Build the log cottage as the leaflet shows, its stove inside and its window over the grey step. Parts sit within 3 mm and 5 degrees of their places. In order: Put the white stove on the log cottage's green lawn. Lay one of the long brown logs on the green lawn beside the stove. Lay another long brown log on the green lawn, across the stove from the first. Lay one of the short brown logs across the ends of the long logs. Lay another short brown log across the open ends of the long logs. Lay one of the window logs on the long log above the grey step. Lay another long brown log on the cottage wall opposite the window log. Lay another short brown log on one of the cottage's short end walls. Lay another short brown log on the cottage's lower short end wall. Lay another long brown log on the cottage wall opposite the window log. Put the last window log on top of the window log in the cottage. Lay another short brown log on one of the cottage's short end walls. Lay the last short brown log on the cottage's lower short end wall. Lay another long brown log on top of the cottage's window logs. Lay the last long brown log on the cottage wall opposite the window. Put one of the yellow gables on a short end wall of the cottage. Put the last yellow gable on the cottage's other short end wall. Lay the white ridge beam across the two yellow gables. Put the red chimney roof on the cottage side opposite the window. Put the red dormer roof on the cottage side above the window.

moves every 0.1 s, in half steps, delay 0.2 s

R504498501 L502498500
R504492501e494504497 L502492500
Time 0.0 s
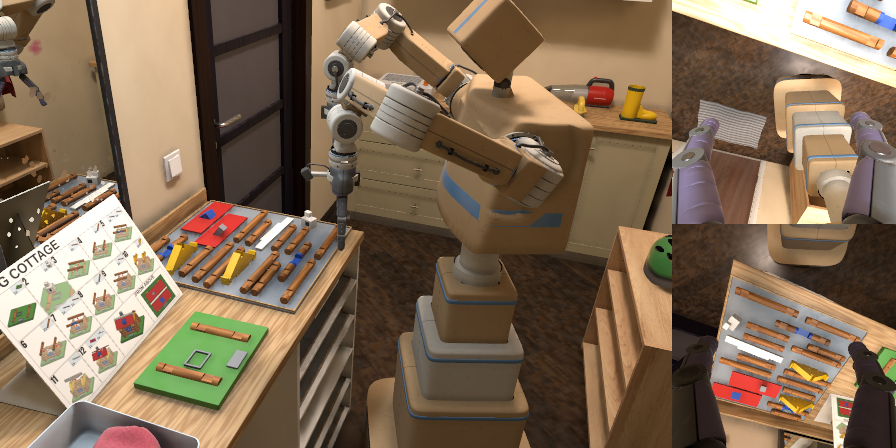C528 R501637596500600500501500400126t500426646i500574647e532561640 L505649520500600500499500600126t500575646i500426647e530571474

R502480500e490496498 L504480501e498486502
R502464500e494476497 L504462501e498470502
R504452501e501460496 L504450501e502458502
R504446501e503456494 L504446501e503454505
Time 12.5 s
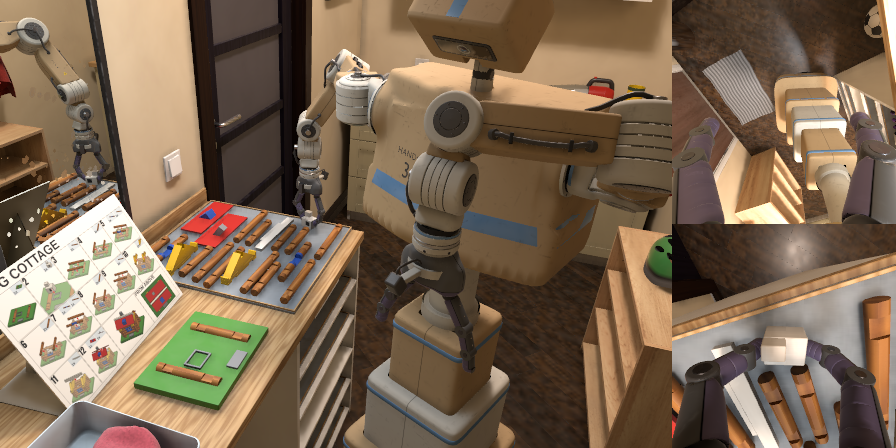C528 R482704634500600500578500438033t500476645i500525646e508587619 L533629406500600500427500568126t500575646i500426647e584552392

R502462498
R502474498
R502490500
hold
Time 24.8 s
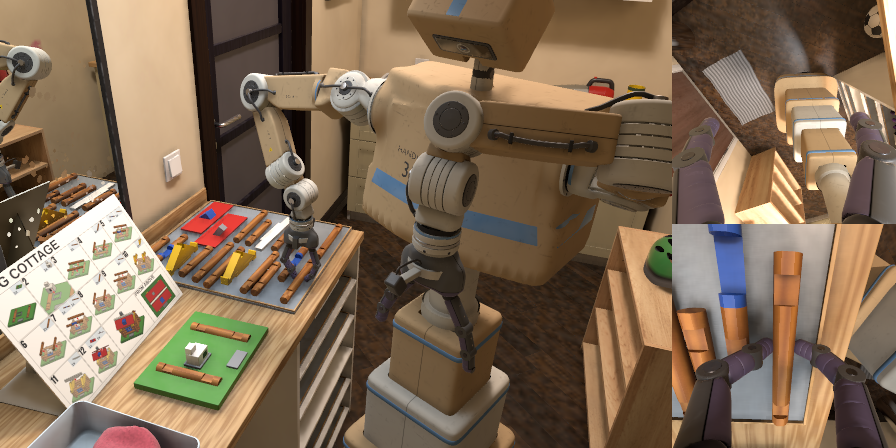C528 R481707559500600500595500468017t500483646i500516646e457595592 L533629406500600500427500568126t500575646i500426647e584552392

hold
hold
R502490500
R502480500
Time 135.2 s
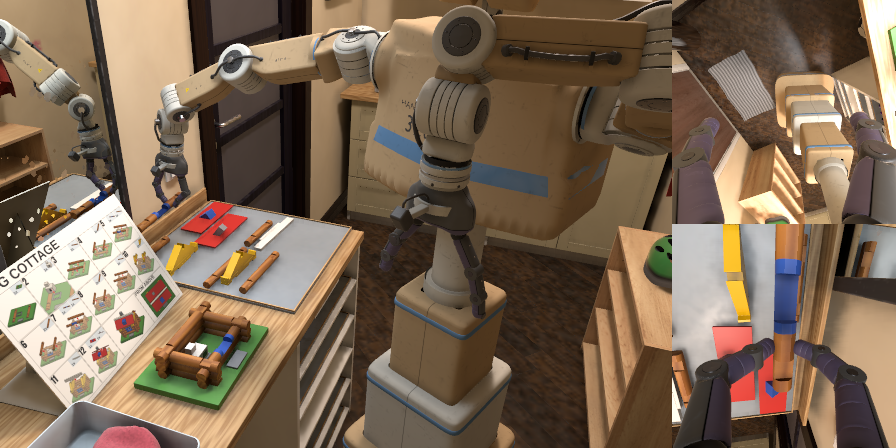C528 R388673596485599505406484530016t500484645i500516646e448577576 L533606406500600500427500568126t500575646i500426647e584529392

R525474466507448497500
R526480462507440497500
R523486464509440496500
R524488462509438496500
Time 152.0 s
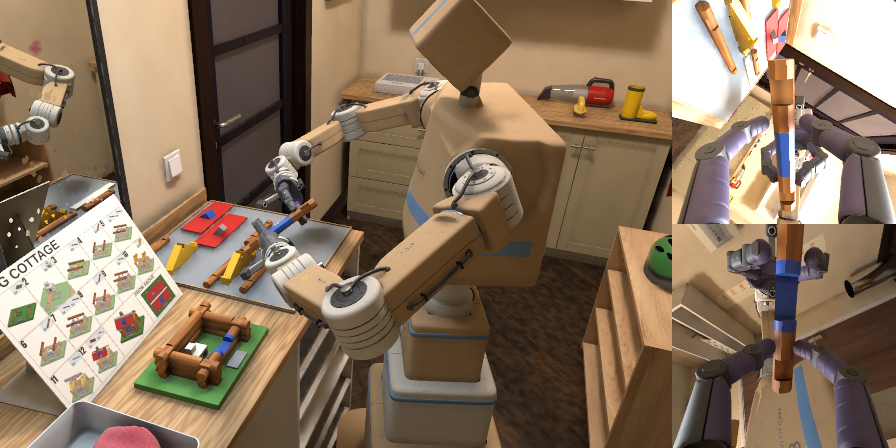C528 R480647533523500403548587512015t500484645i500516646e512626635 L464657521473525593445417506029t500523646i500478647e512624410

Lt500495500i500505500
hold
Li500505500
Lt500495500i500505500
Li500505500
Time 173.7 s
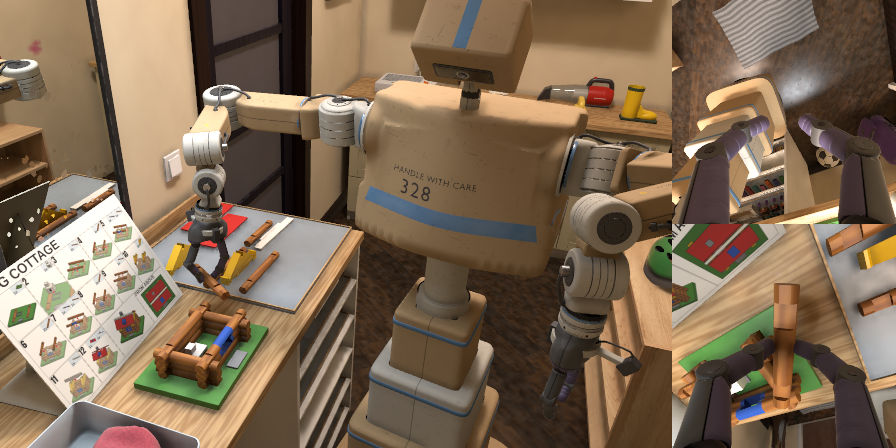C528 R428683518492599492573511567016t500484645i500516646e434601574 L588661409500600500432500426029t500523646i500478647e638573419

R495488385495462503500e492490393
R495492387497462504500e502492393
R493500387497464506500e510496392
R496510395495470505500
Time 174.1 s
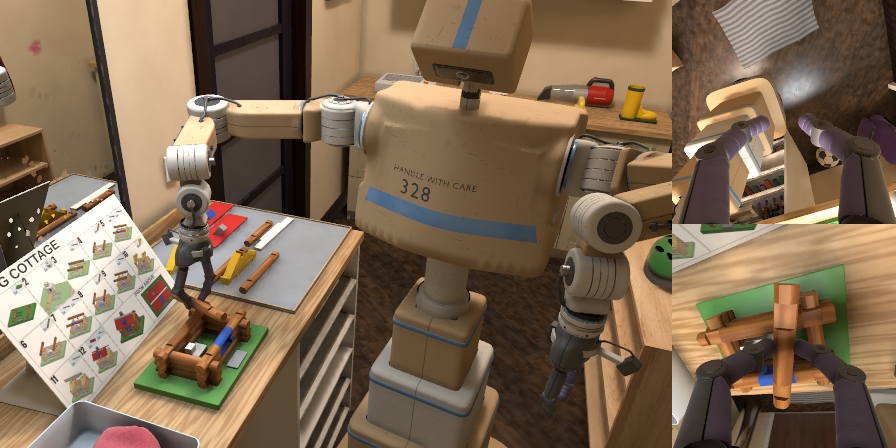C528 R427682492495599488551513585016t500484645i500516646e430600551 L588661409500600500432500426029t500523646i500478647e638573419

R498520426495480503500
R499524463498490502500
R501516486
hold
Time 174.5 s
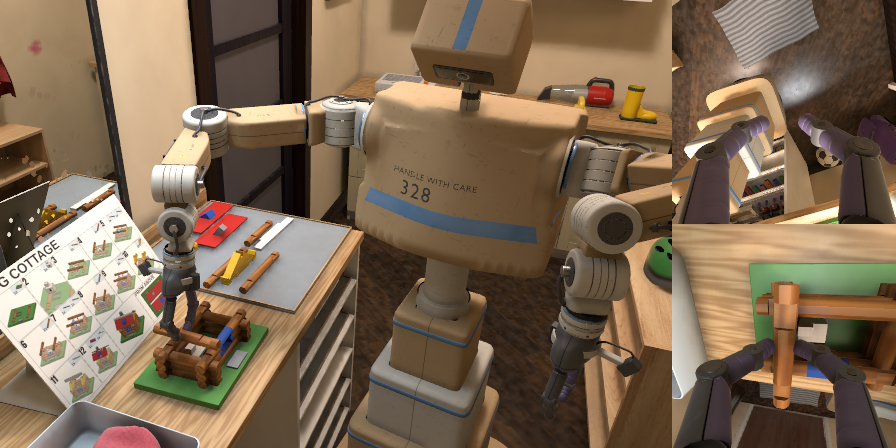C528 R426685470496599485530515594016t500484645i500516646e434600531 L588661408500600500432500426029t500523646i500478647e638573419

R502498502
hold
hold
hold
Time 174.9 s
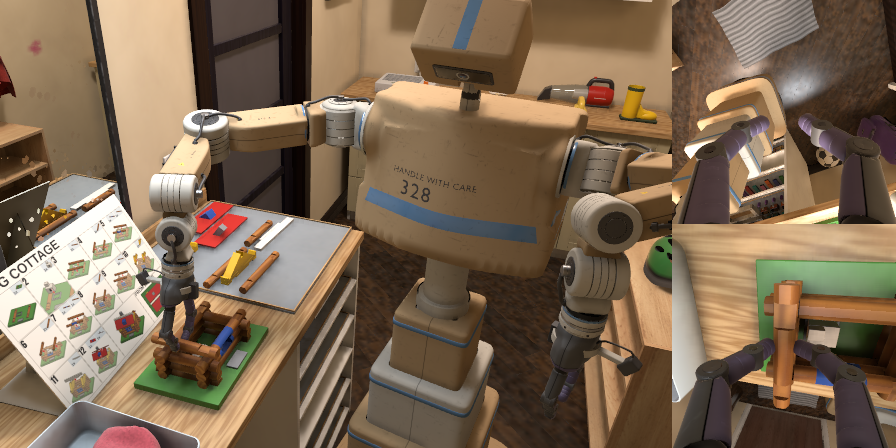C528 R426687468496599485528516595016t500484645i500516646e434601529 L589661409500600500432500426029t500523646i500478647e638573419

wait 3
R501502504500498498500
R501508504501498496500
R502512502
R502512502
R502512502
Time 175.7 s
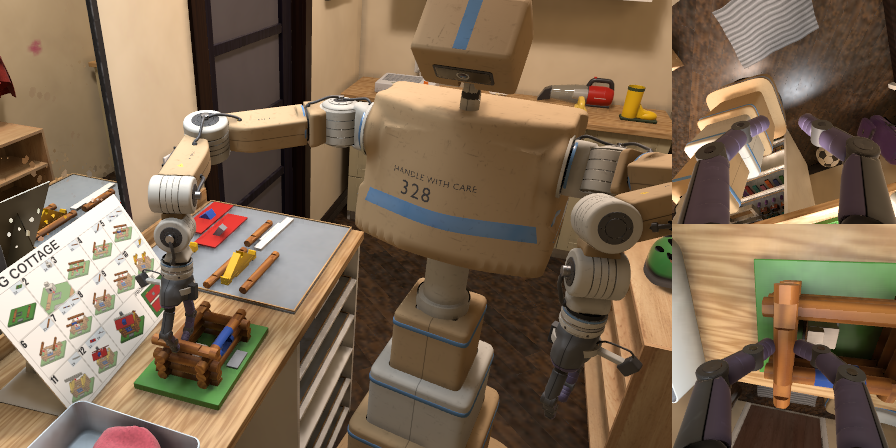C528 R426688468497599485528515595016t500484645i500516646e434602529 L589661409500600500432500426029t500523646i500478647e638573419

R502510500
R502504500
R502500502
hold
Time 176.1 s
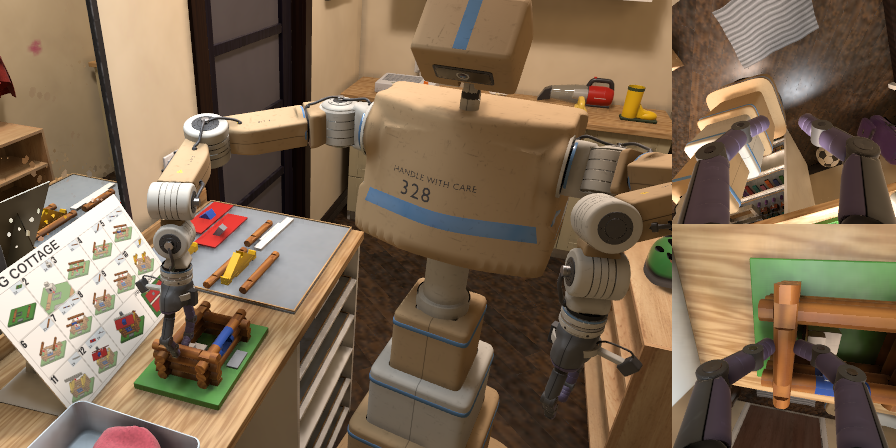C528 R426691468498599485528515595016t500484645i500516646e435604528 L589661409500600500432500426029t500523646i500478647e638573419

hold
Rt500507498i500489496
Rt500501500i500499500
Rt500498500i500502500
Rt500497500i500503500
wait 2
Ri500501500
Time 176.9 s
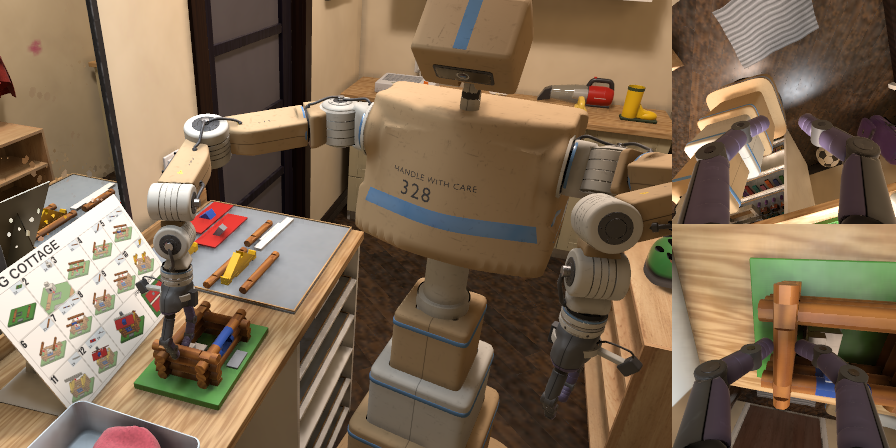C528 R426692468498599485528515595020t500481646i500518646e435604528 L589661409500600500432500426029t500523646i500478647e638573419

Rt500499500i500501500
R504494503i500501500
R504488503t500499500i500501500
R502478500t500499500
R502468500
R500462520500506498500
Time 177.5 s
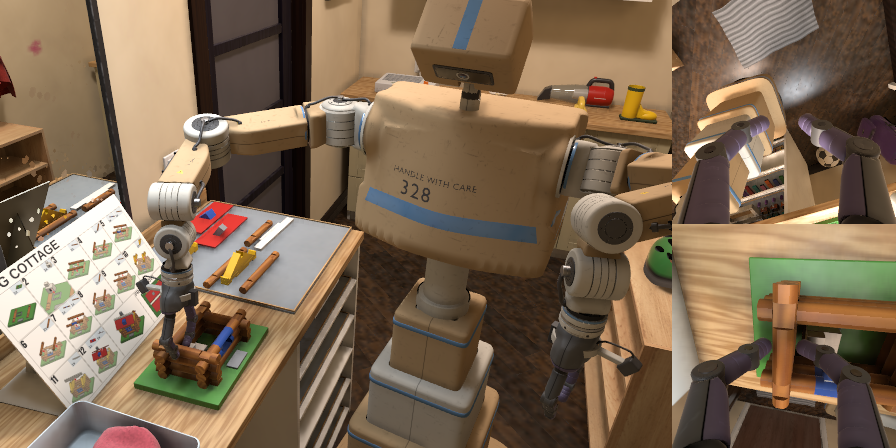C528 R426691468498599485528515595024t500479646i500520646e434603529 L589661409500600500432500426029t500523646i500478647e638573419

R497460558501514496500
R493466590501524496500
R491482610503532494500
R490494618503536494500
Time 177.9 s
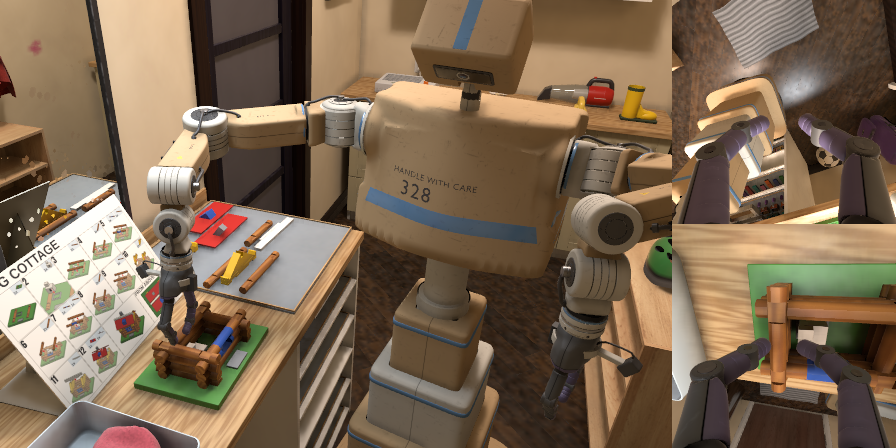C528 R425684473498599485533515593025t500479646i500521646e432600535 L589661408500600500432500426029t500523646i500478647e638573419

R489500622503536494500
R491504620503536493500
R493506621505538493500
R498504618505536495500
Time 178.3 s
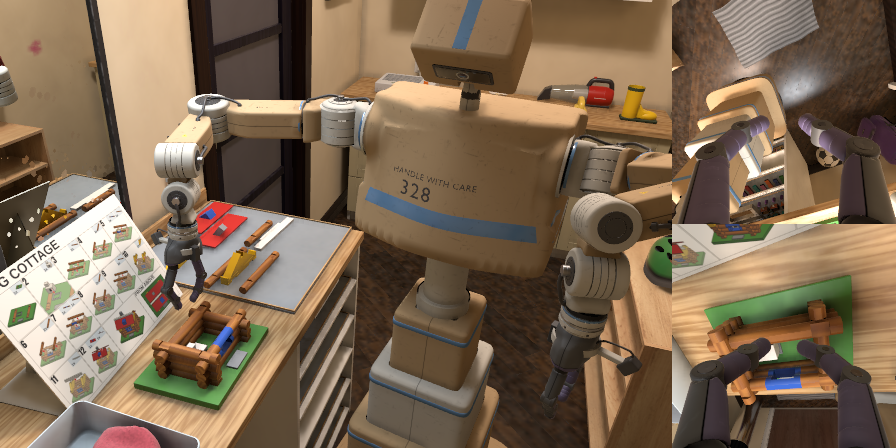C528 R422682498497599487556513582025t500479646i500521646e431600558 L588661409500600500432500426029t500523646i500478647e638573419

R502504618503536494500
R506504617503536494500
R512506620505538497500
R518506618505536497500
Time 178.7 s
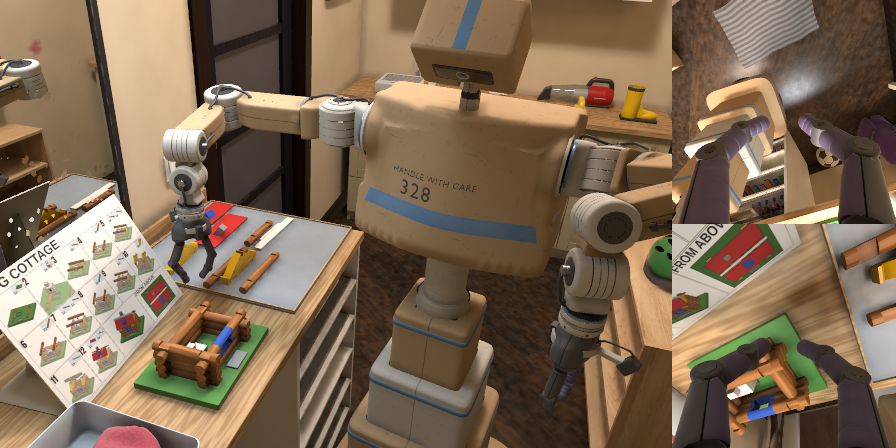C528 R421684524498599490577508563025t500479646i500521646e436600580 L588661409500600500432500426029t500523646i500478647e638573419

R521504616503536496500
R524504619503538496500e562474569
R530504618505536497500e565474563
R533504614505536497500e568482558
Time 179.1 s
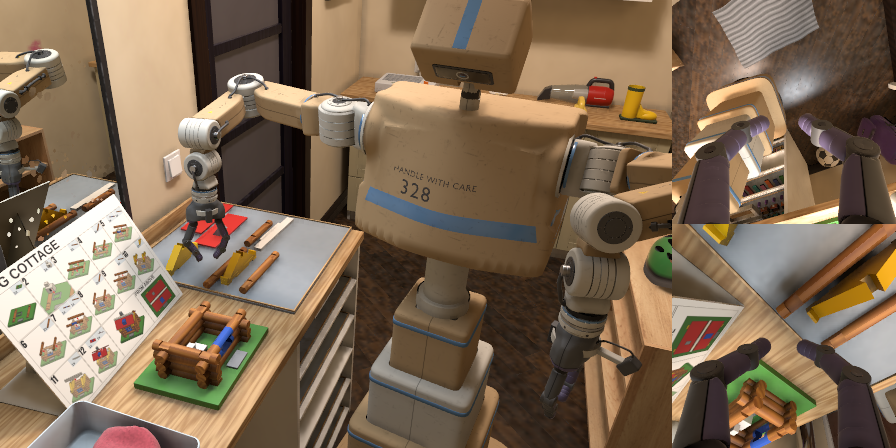C528 R424685550498600492592505540025t500479646i500521646e448598599 L588661409500600500432500426029t500523646i500478647e638573419

R537504613503538496500e573486553
R540506611503536496500e575488547
R542508612504536499500e574490539
R543510614504538499500e577494535
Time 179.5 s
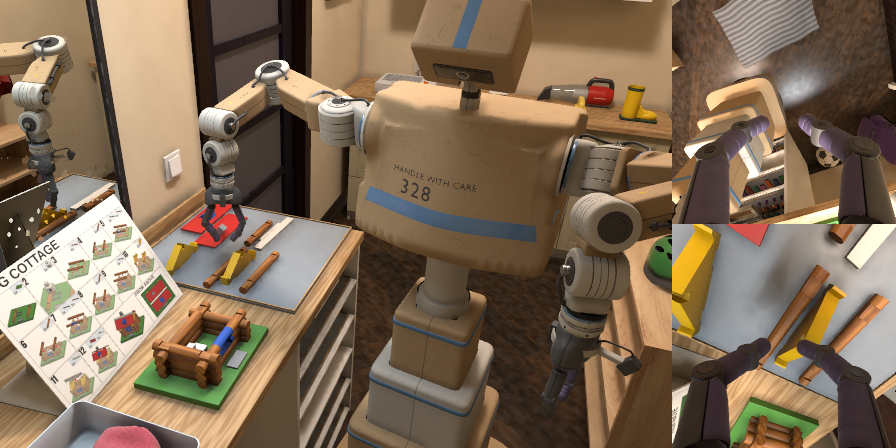C528 R430687575499600495599502512025t500479646i500521646e464593613 L588661409500600500432500426029t500523646i500478647e638573419

R542514612504536499500e570498528
R539526605504534499500e554502518
R540540599504534499500e537496511
R530542577504526499500e510492502
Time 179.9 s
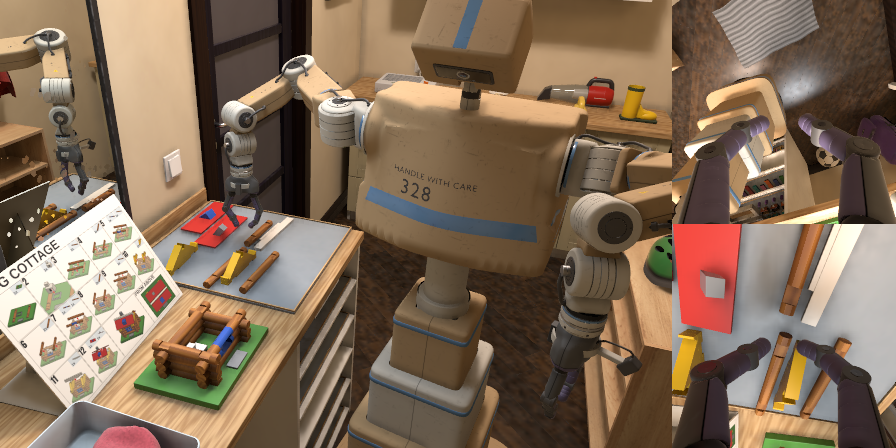C528 R439690600499600498599500485025t500479646i500521646e480591621 L589661409500600500432500426029t500523646i500478647e638573419

R519538548504516501500e491494496
R508526520502508500500e487498495
R505512507
hold
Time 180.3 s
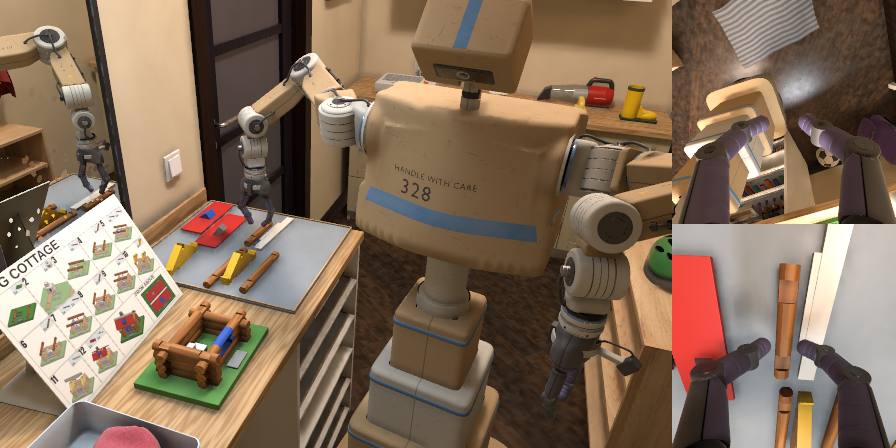C528 R445699616500600500594500466025t500479646i500521646e483591622 L588661409500600500432500426029t500523646i500478647e638573419

hold
hold
hold
hold
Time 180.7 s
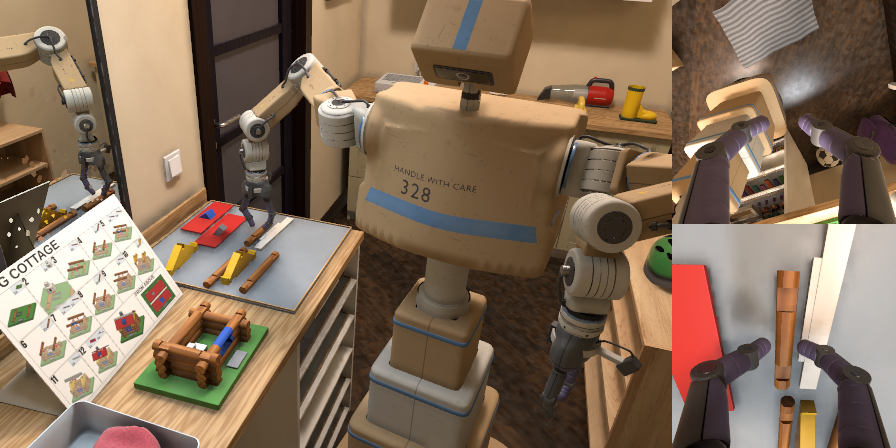C528 R445701617500600500594500465025t500479646i500521646e483591622 L588661409500600500432500426029t500523646i500478647e638573419

R502496500
hold
hold
R502498500
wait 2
R504504499
R504512499500502502500
R502514498
R500512500
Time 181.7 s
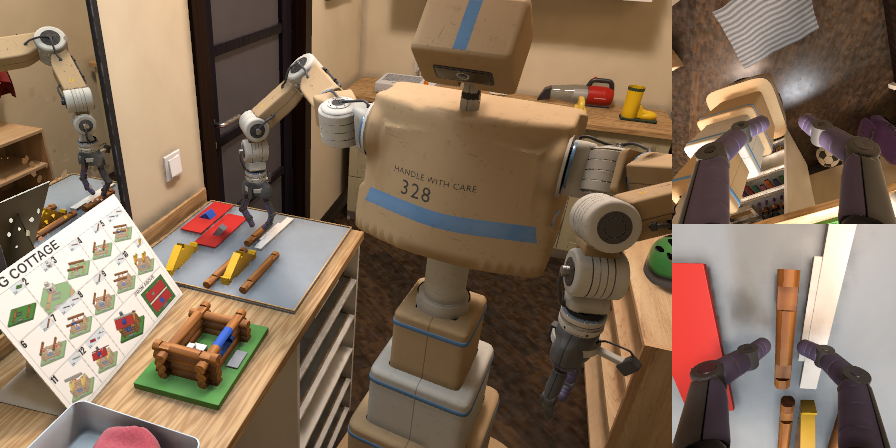C528 R445702617500600500594500465025t500479646i500521646e482591622 L588661409500600500432500426029t500523646i500478647e638573419

R495506503
R491500504
R484498507
R480496508
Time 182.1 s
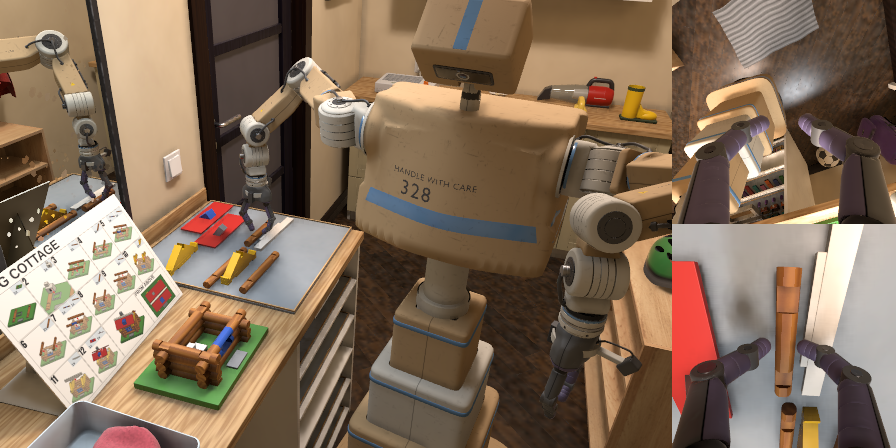C528 R444705617500600500593500464025t500479646i500521646e482594622 L588661409500600500432500426029t500523646i500478647e638573419

R491490506
R504486501
R508480500
R506478499
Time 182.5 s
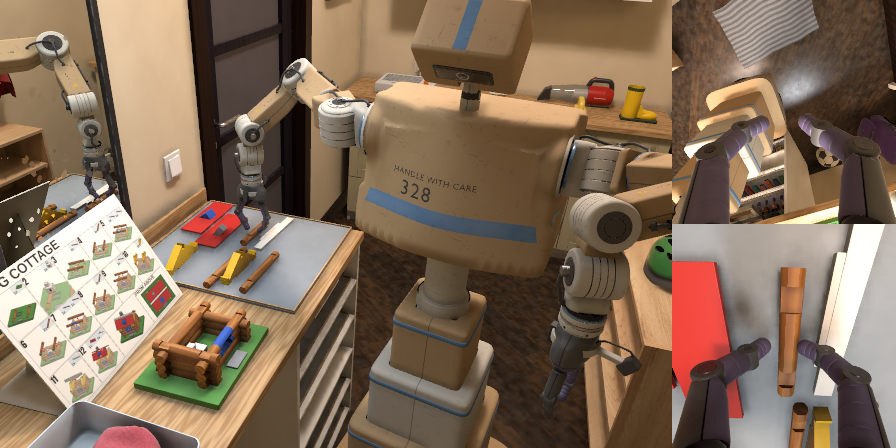C528 R441704618500600500593500464025t500479646i500521646e479594621 L588661409500600500432500426029t500523646i500478647e638573419

R504486499
hold
hold
R504508501
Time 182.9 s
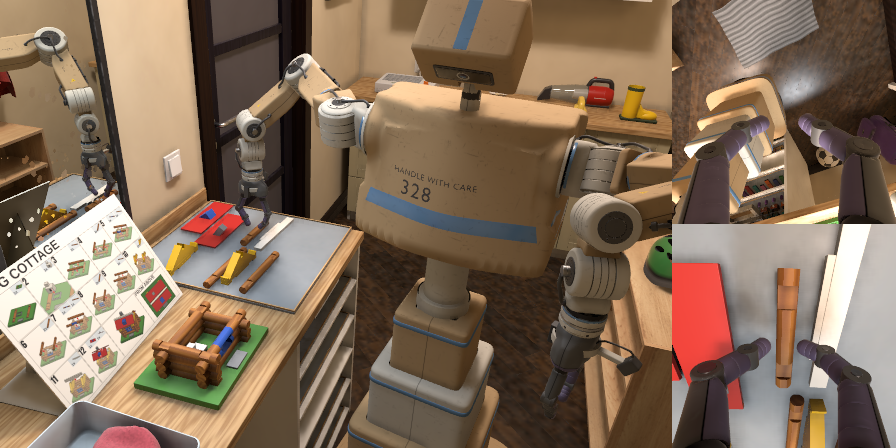C528 R442701618499600500593501464025t500479646i500521646e480591621 L588661409500600500432500426029t500523646i500478647e638573419

R504518501
R502520500
R502518500
R502512500
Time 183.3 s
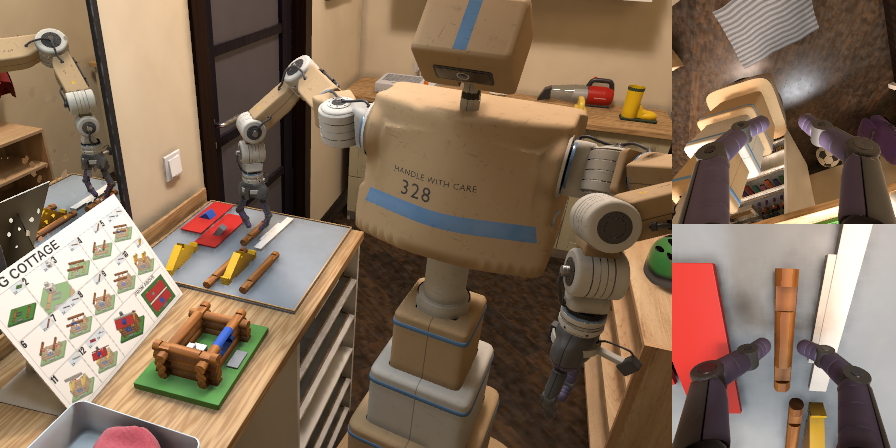C528 R442703618500600500593500464025t500479646i500521646e480593621 L588661409500600500432500426029t500523646i500478647e638573419

R502508500
hold
hold
R504498501
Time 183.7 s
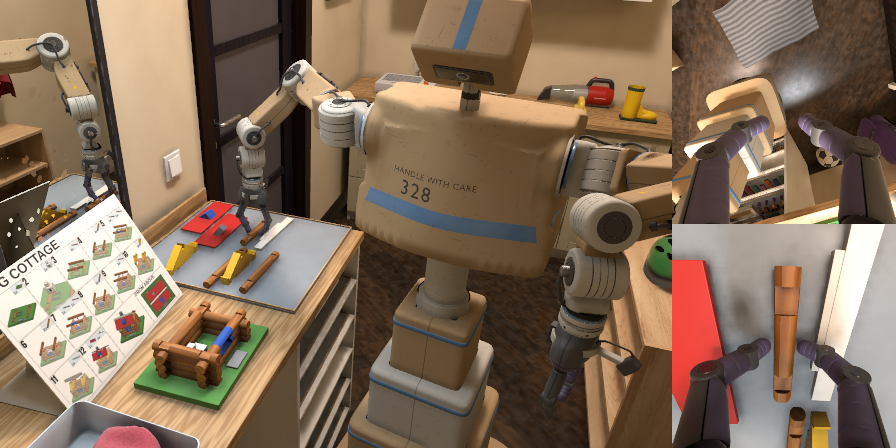C528 R442707618500600500593500464025t500479646i500521646e479595621 L588661409500600500432500426029t500523646i500478647e638573419

hold
Rt500505500i500495500
hold
hold
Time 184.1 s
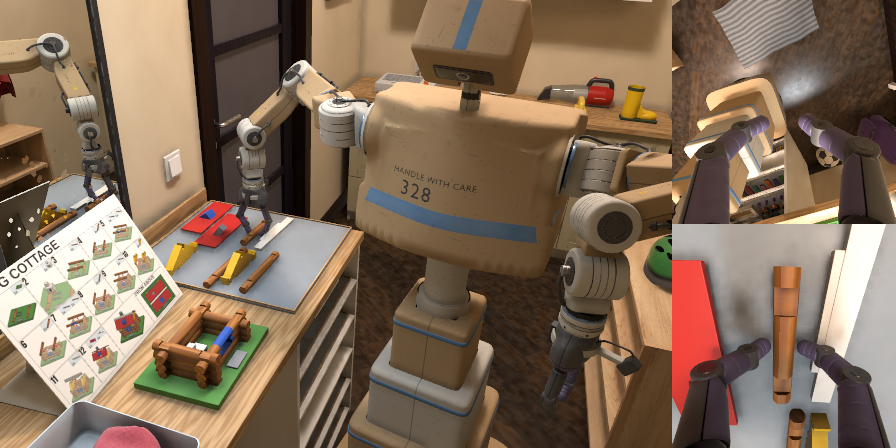C528 R442707618500600500593501464025t500479646i500521646e479596621 L588661409500600500432500426029t500523646i500478647e638573419

Rt500501500i500499500
Rt500506498i500491497
Rt500511495i500484493
Rt500514494i500479491
hold
Rt500513495
hold
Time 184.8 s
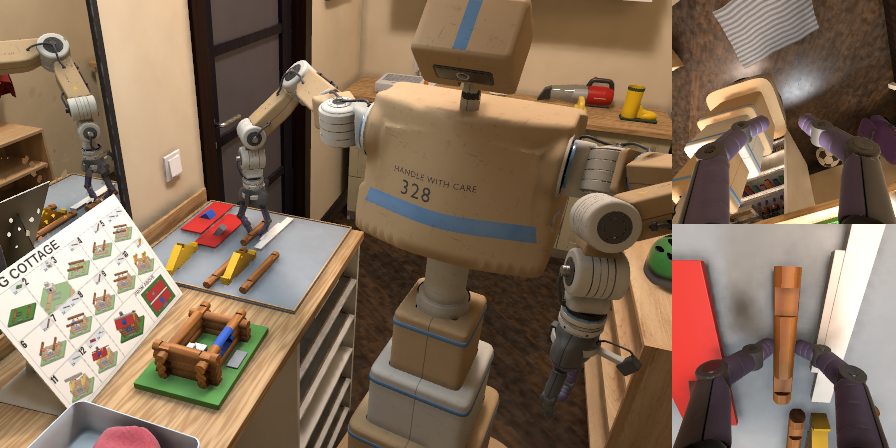C528 R442707618500600500593500464016t500484645i500517646e479596621 L588661409500600500432500426029t500523646i500478647e638573419

hold
R502490500
R502480500
R502468500e508482502
R502464500e510478502
R504474503e508486502
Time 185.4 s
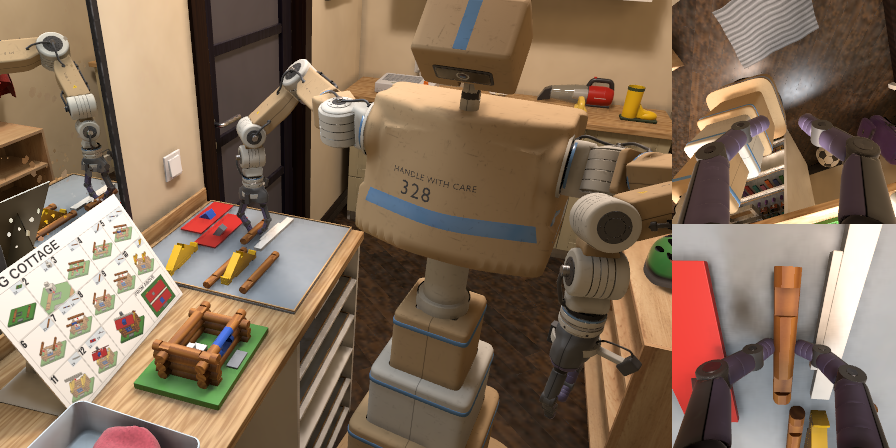C528 R442705618500600500593501464016t500484645i500516646e479594621 L588661409500600500432500426029t500523646i500478647e638573419

R502490500
hold
hold
R501476494498494500500
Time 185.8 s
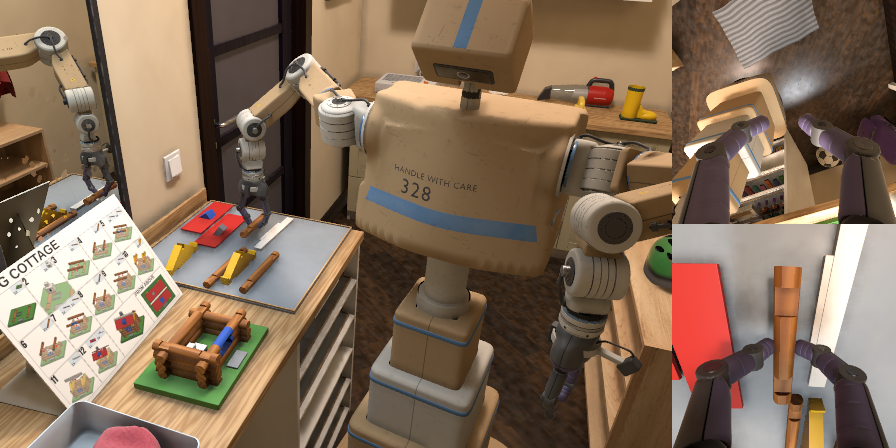C528 R442700618499600500593501464016t500484645i500516646e481591621 L589661409500600500432500426029t500523646i500478647e638573419

R499454484500488500500
R488440455500474500500
R478436423500462500500
R470448399500456500500e457474478
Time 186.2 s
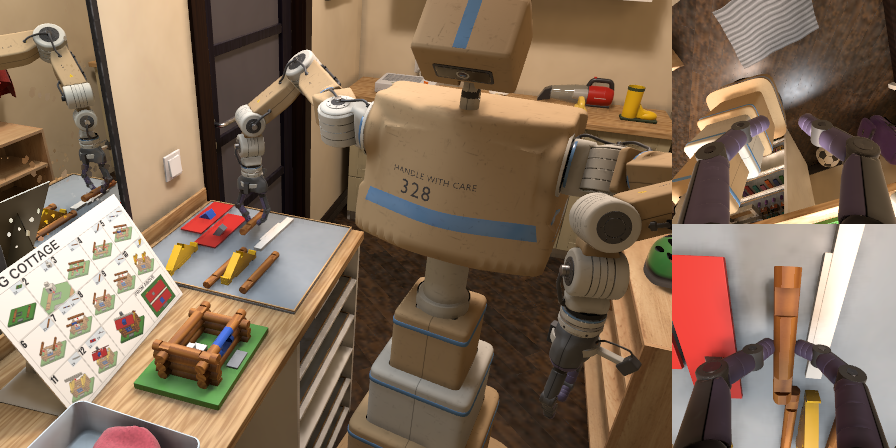C528 R442696616500600500595500468016t500484645i500516646e481588621 L588661409500600500432500426029t500523646i500478647e638573419

R468468388500454500500e446492475
R467482384498454500500e433504469
R466488381498452500500e419512456
R469492384498454500500e422518452
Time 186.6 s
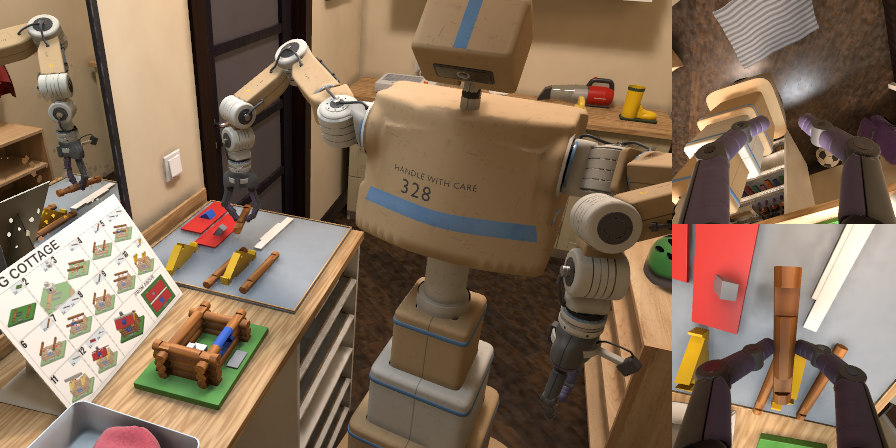C528 R436685596499600501600501499016t500484645i500516646e473581616 L588661409500600500432500426029t500523646i500478647e637573419

R470494378500452500500e417530443
R474496379500452500500e419538436
R478496380500454500500e422542426
R485496377500454502500e430546421
